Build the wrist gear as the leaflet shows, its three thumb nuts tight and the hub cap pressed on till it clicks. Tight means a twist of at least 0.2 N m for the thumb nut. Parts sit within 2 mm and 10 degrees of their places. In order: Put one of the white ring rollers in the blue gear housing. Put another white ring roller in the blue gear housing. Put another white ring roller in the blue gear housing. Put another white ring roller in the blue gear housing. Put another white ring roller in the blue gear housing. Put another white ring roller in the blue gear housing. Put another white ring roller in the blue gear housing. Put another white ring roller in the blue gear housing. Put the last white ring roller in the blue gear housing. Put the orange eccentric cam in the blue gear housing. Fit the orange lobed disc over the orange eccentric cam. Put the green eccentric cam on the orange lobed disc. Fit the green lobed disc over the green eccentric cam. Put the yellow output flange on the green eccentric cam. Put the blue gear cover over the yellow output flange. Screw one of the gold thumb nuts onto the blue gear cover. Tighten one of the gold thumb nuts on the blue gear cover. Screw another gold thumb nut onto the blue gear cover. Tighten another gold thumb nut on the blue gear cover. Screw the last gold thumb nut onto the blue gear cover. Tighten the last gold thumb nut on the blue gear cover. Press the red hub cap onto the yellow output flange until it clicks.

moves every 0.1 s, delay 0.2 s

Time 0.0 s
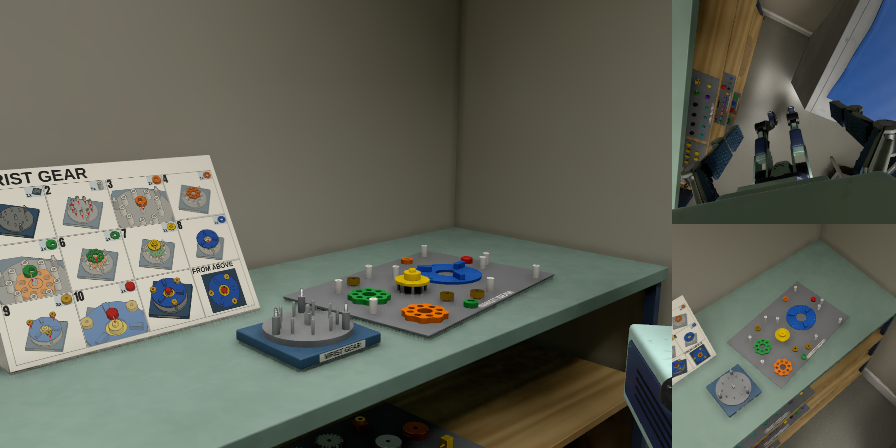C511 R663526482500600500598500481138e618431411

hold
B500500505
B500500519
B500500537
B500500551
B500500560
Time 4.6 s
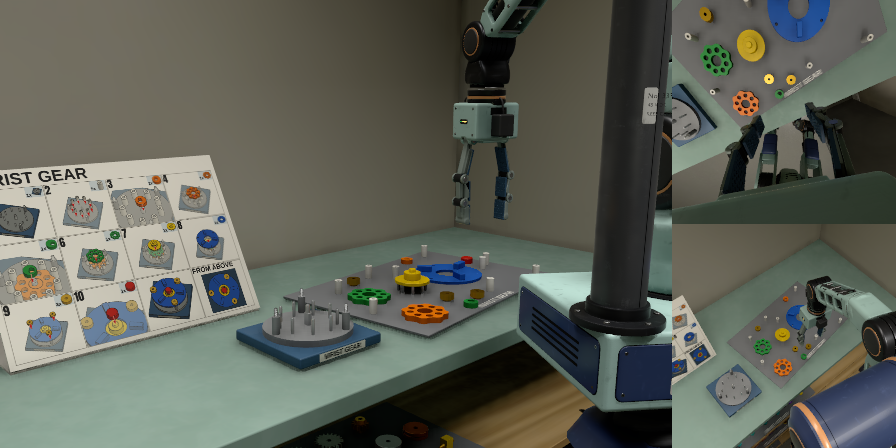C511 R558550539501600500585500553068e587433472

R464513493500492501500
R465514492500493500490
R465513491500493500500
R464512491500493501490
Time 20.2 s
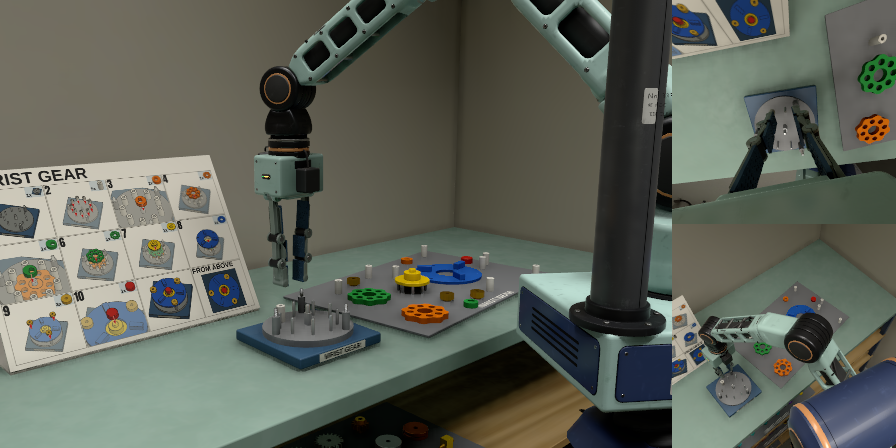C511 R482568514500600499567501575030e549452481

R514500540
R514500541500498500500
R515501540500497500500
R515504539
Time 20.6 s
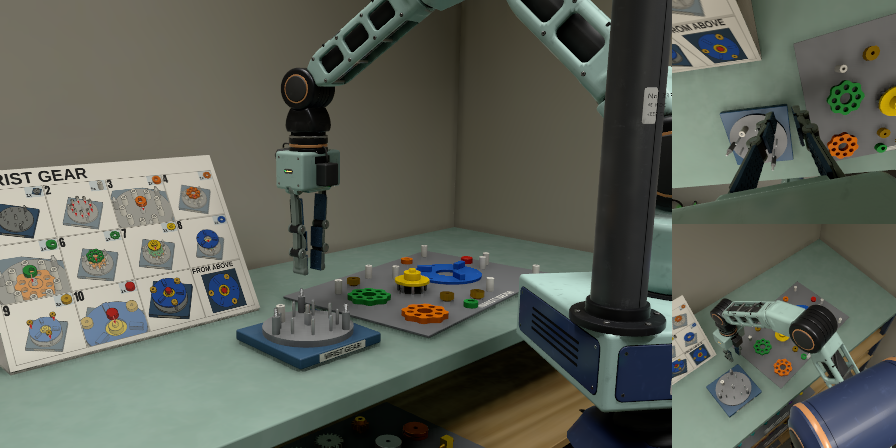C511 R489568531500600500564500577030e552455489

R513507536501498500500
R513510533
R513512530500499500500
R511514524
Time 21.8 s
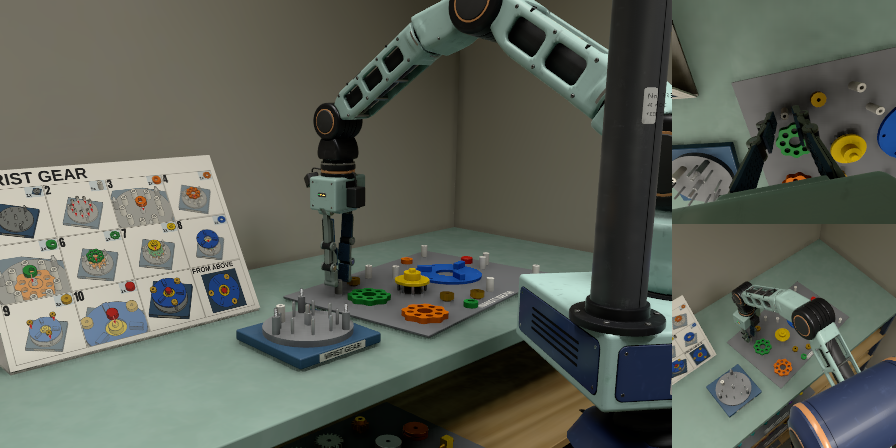C511 R500583560500600500560500580030e554469506

hold
hold
R500500500500500500481
hold
hold
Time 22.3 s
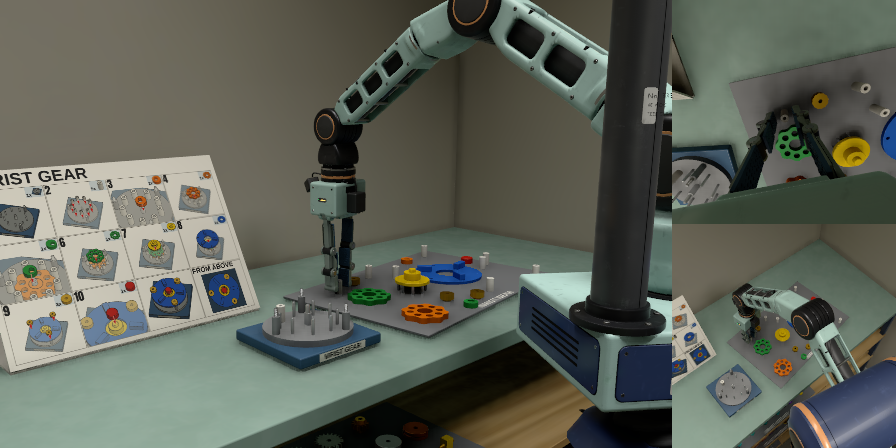C511 R500584560500600500560500580030e554470506

hold
hold
hold
R500500500500500500497
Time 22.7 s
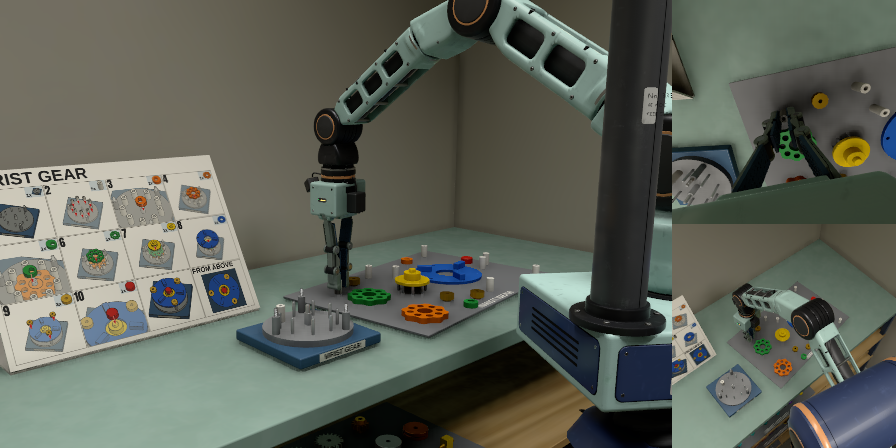C511 R500584560500600500560500580013e554470506

hold
hold
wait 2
R500496500
R500491500
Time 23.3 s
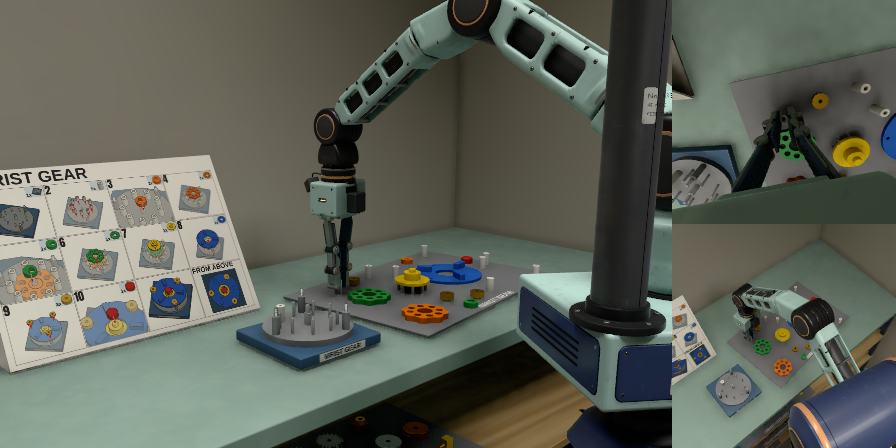C511 R500584560500600500560500580013e554470506

R500485498
R500480495500501500500
R499476487500502500500
R496475479500503500500
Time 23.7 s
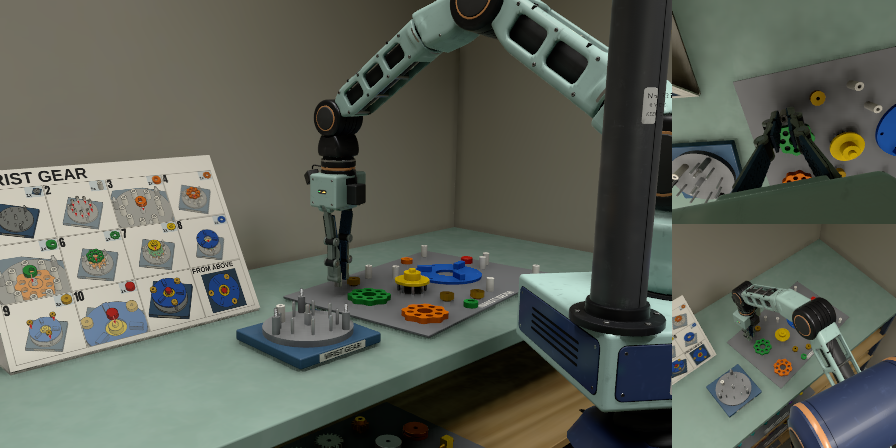C511 R500579559500600500560500580013e555468505

R494477470499503500500
R494481464499504500500
R494486460500504500500
R494491458500504499500
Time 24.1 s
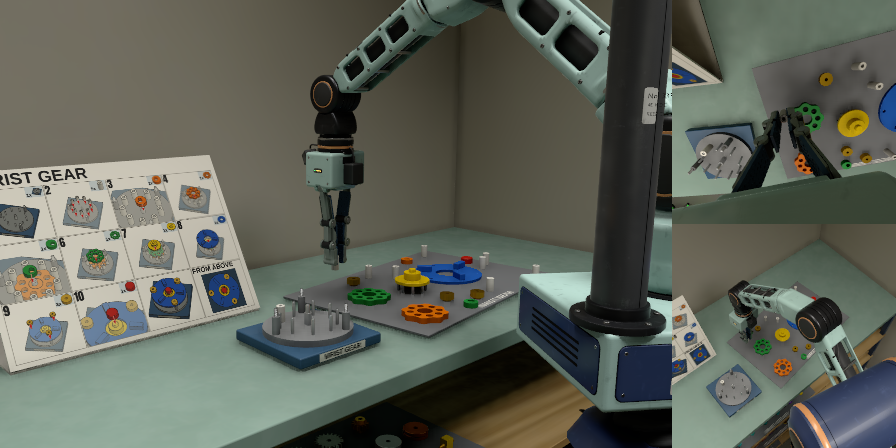C511 R498569549500600500564500577013e556459498

R496496457499504499500
R497499458499504500500
R496500457499504500500
R493500457500504500500
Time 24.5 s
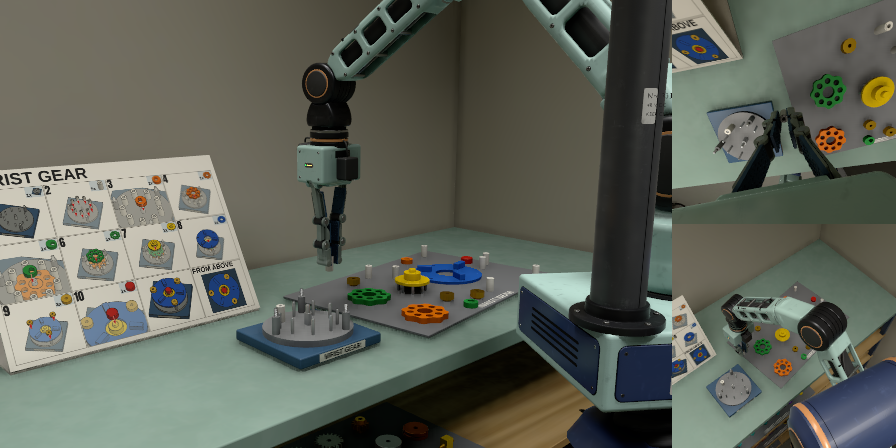C511 R496566530500600500568500573013e557451488

R493500458500504500500
R495501458499504499500
R495501458499504500500
R494500457499504500500
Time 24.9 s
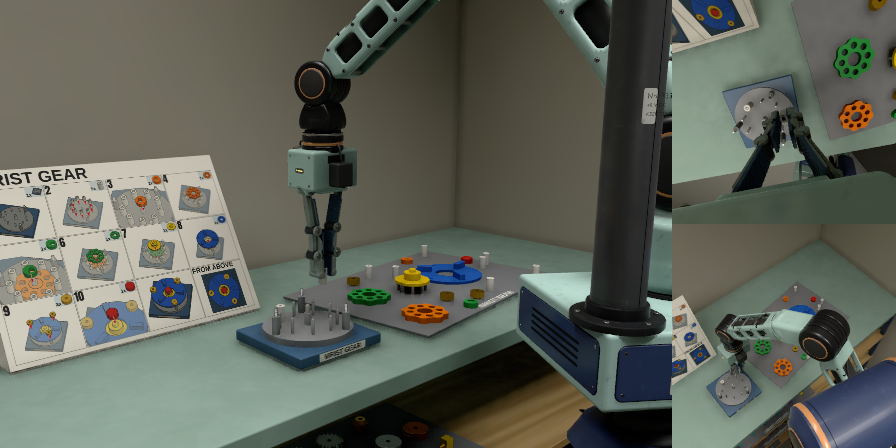C511 R493566509500600500573500568013e557445477

R495501461500504500500
R495503469500503500500
R497506480
R499508490499501500500
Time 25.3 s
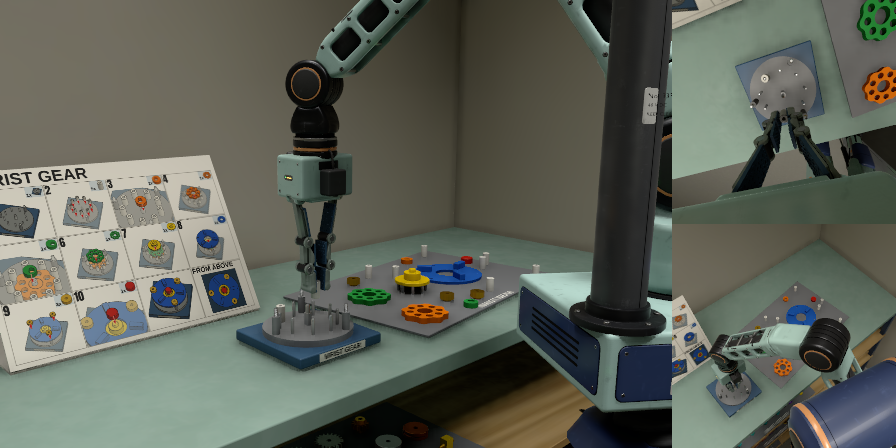C511 R491566494500600501577500564013e557442470

R500509496
R500509499
R500506500
R500503501
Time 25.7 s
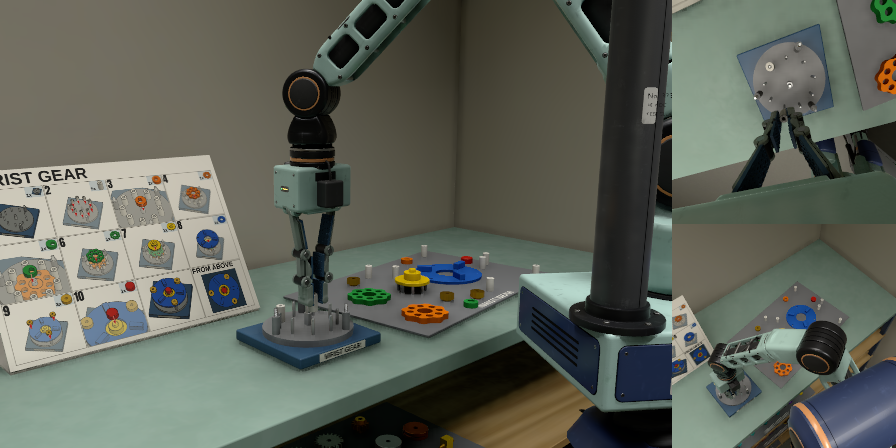C511 R491570490500600500578500563013e555443469

hold
R500501500
hold
hold
hold
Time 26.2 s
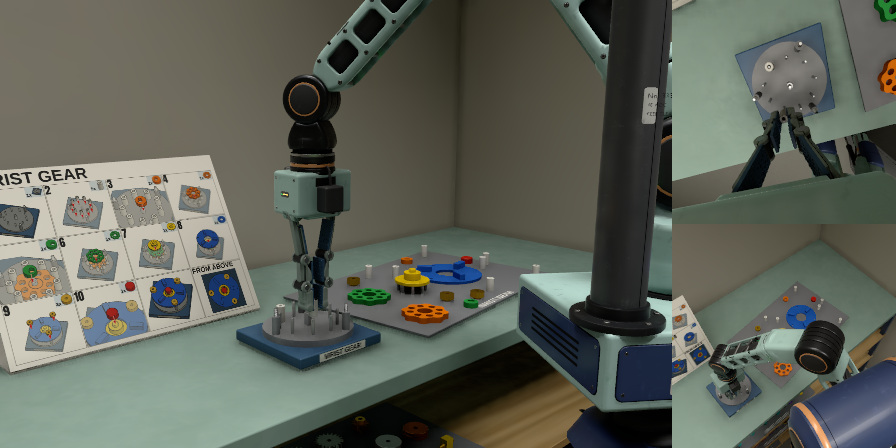C511 R491571490500600500578500563013e554444469

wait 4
R500500501
R500501502
R501502502
R501502501
R500503501
R500504501
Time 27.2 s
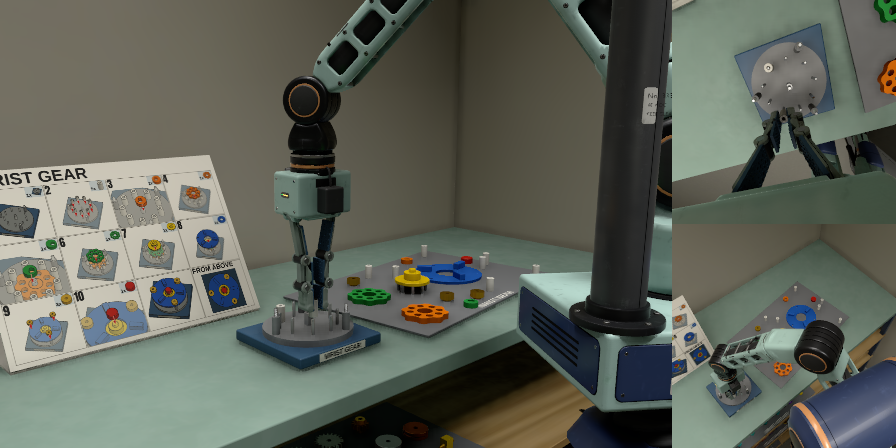C511 R491572490500600500578500563013e554444470

R500504500
R500505500
R500508500
R500510500
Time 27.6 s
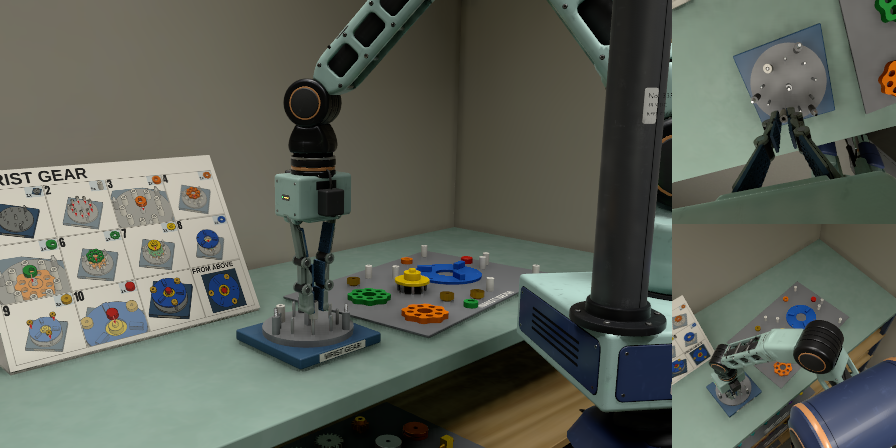C511 R491573491500600500578501563013e553444470

R500512500
R500507500
R500506501
R500506501
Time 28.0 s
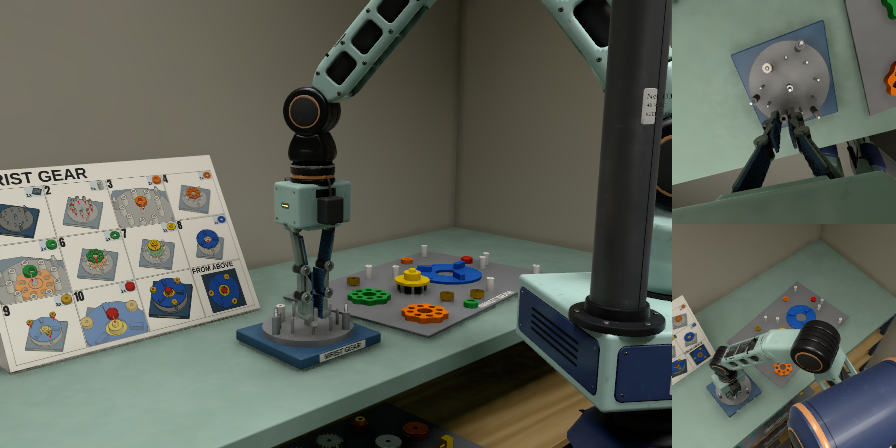C511 R491576490500600499578501563013e552446471

R501505501
R501504501
R501503501
hold
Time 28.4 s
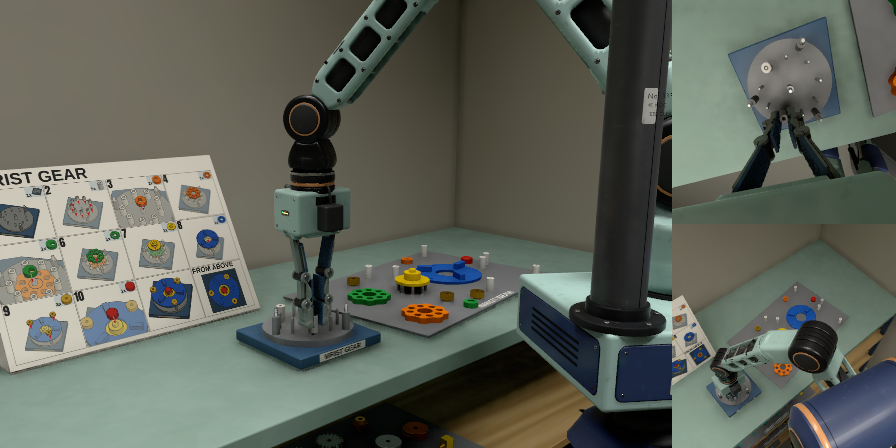C511 R491578490500600500578501563013e551446471

hold
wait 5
R501500501500500499507
hold
R501500500500500500500
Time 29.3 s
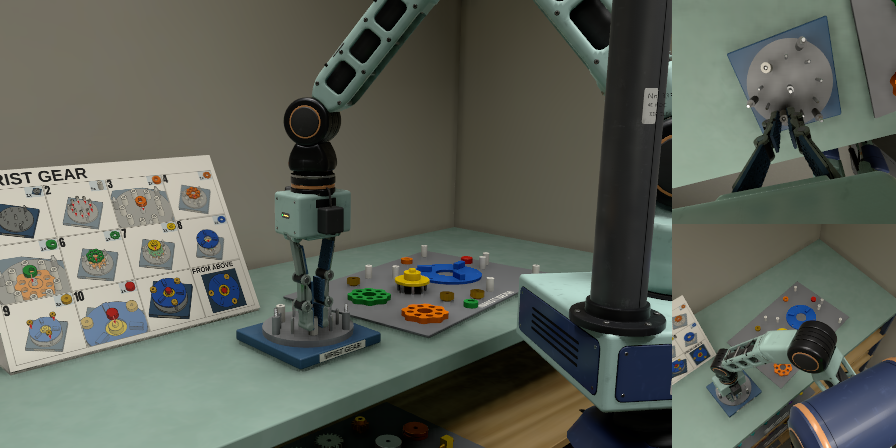C511 R491579490500600500578501563012e550447472

hold
hold
R499498500
R499495500
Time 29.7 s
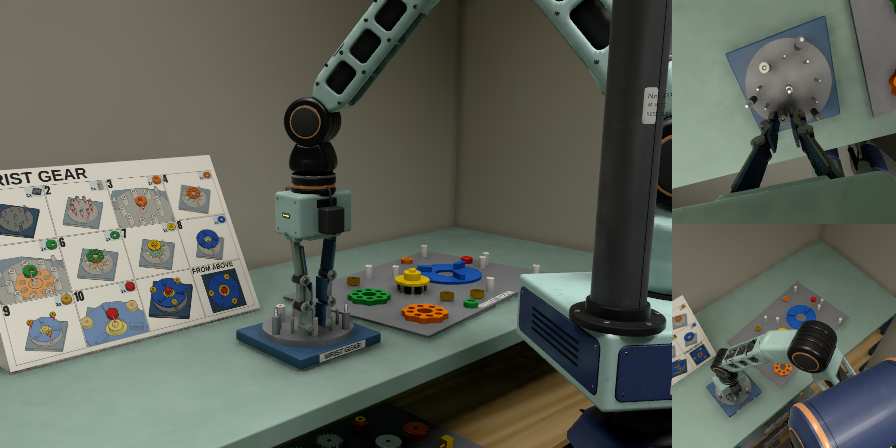C511 R491579490500600500578500563020e550447472

R500489500
R500485500
R500483500
R500484499
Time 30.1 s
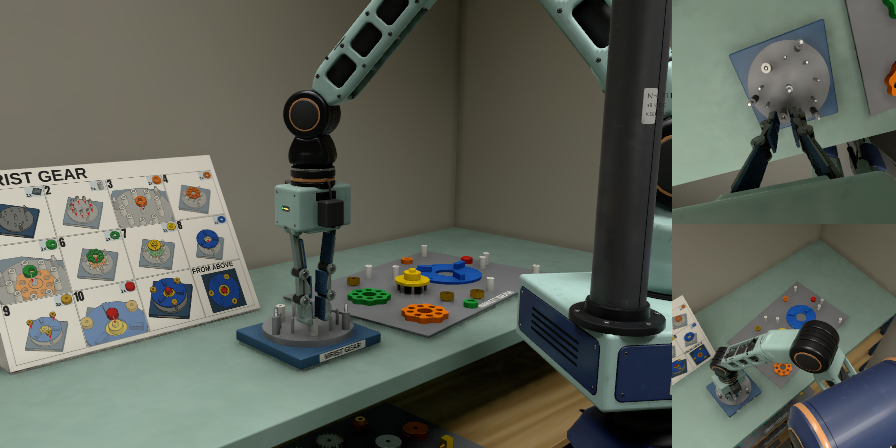C511 R491575490500600500578500563020e552446471

R500487499
R500492500
R499496501
hold
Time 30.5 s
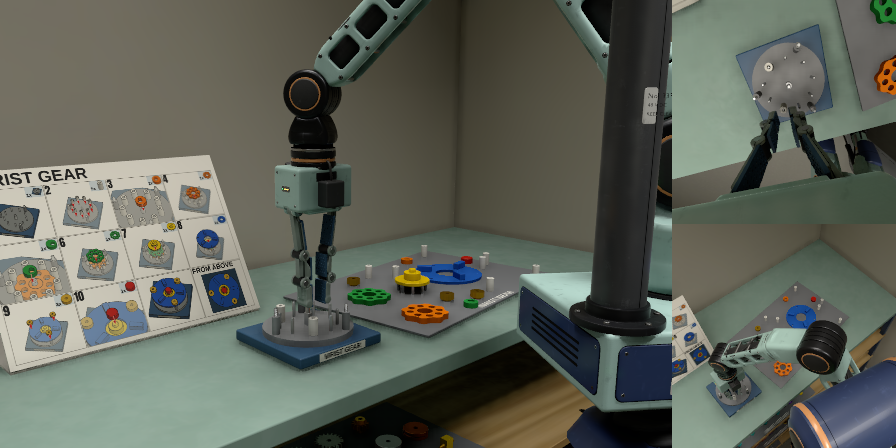C511 R491569490500600500578500563020e555443469

hold
hold
R503500505500499500510
R505501513
R507500524500498500500
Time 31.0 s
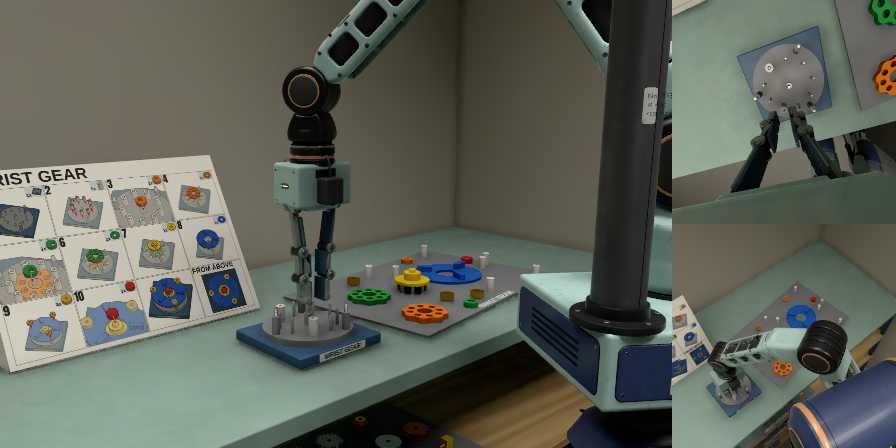C511 R491568490500600500578500563020e555443469

R507500533500496500500
R509500539500495500500
R510500542500495500500
R511501544500495500500
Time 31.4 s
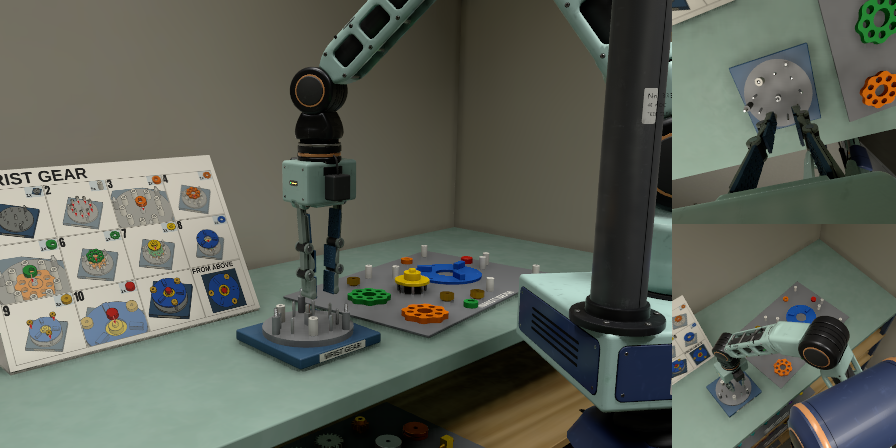C511 R494569502500600499574500567030e557444475

R510500546501496500500
R511500547501496500500
R511499544500495500500
R511499543500495500500
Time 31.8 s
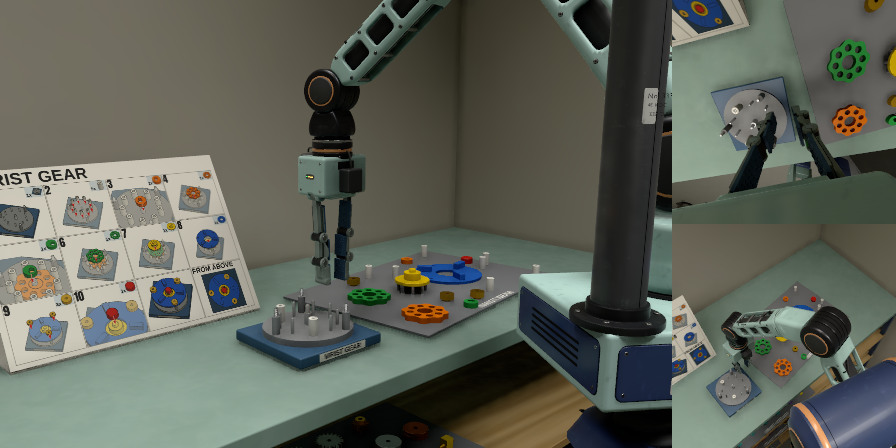C511 R498569520500600499570500571030e558447482

R511500543501495500500
R511500542501495500500
R511500541500495500500
R511501542501496500500
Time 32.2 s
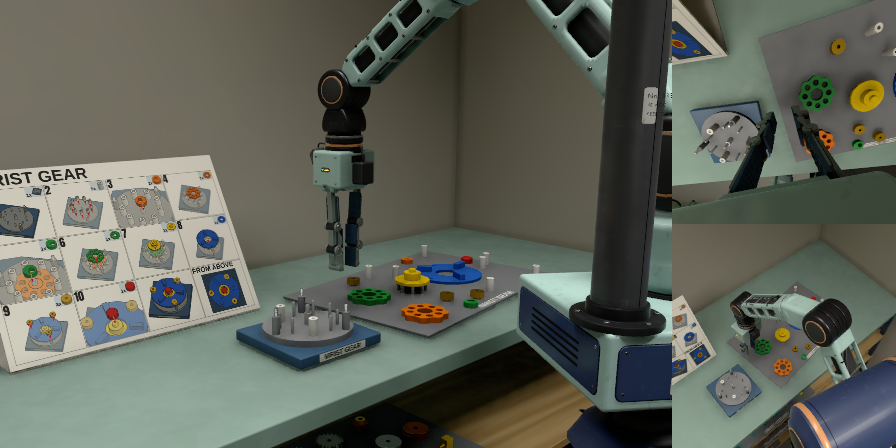C511 R503568539500600499564500577030e560451492

R511504541501496500500
R510505541501496500500
R509506539500497500500
R509507538500497501500
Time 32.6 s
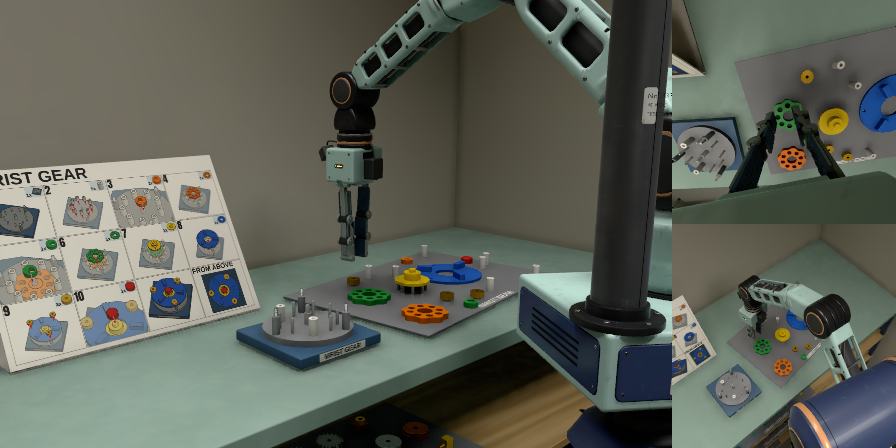C511 R509569560501600499558500581030e562461504

R509508535501497501500
R509508534501497500500
R507508531501497500500
R505510526501498500500
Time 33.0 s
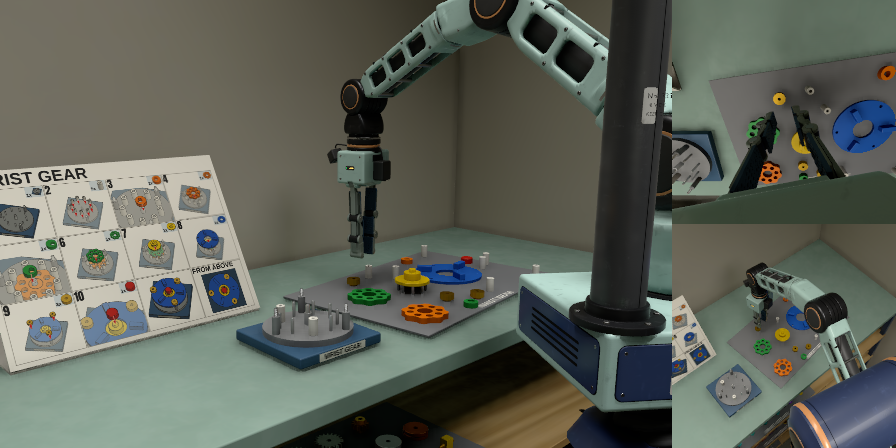C511 R513572574500600499555501584030e563469511

R504511519501498500500
R503514510
R501515504
R500515501
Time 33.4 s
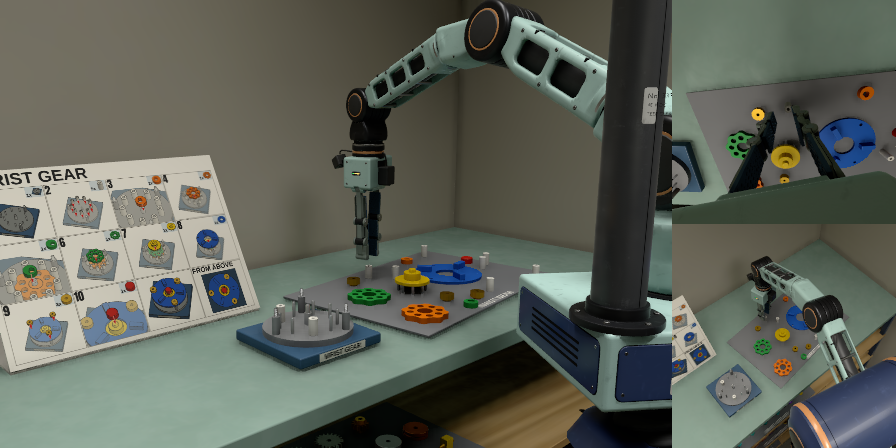C511 R515576586500600499551501586030e562479517

R500514500
R500511500
R500506500
hold
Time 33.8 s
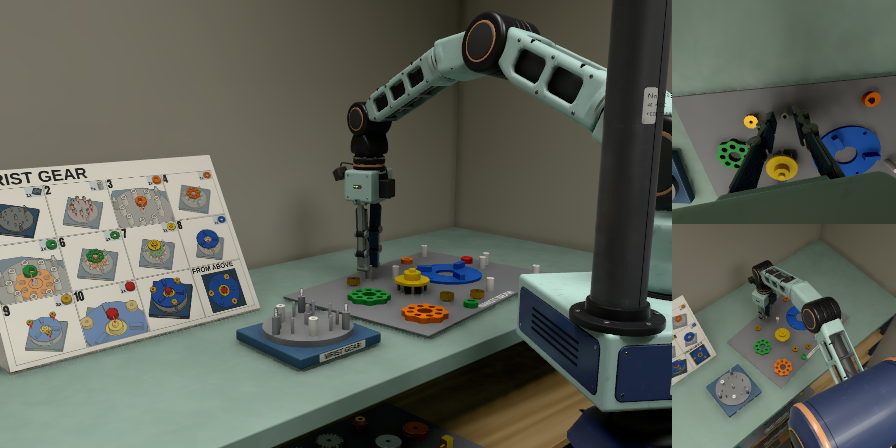C511 R516583587500600500551500586030e562482519

R500501500
hold
hold
R500500500500500500481
hold
